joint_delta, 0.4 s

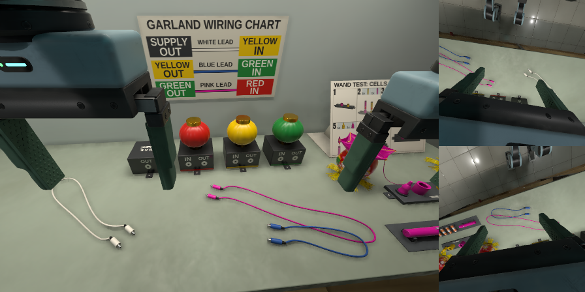R joints 140 48 -67 118 -58 115 -100, 372 -219 1115, 0 0 -100, 0 100 0, 110. L joints 142 28 -62 112 -56 115 -83, 348 111 1148, 0 0 -100, 0 100 0, 110. Torso joints 355. Base. Camera 220 -1 1273, 82 0 -58, 0 -100 0

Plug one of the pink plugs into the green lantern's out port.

R500499500499499500500500 L499500500500500500499500 B526439518
